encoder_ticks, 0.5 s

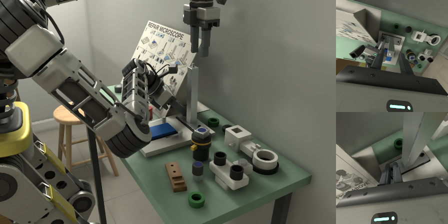R joints 36 15 -67 102 -6 -93 75, 480 -48 45, 70 -15 -70, -19 -98 2, 8. L joints 103 -13 -96 44 -75 93 -119, 505 -91 251, 0 0 -100, 8 -100 0, 40. Torso joints 404. Base. Camera 78 -847 484, 36 82 -44, 92 -40 -1
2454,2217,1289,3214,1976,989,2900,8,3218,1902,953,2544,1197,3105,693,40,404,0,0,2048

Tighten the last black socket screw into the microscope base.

2473,2343,1269,3289,2088,1180,2764,13,3217,1902,953,2544,1197,3104,693,40,405,0,0,2048
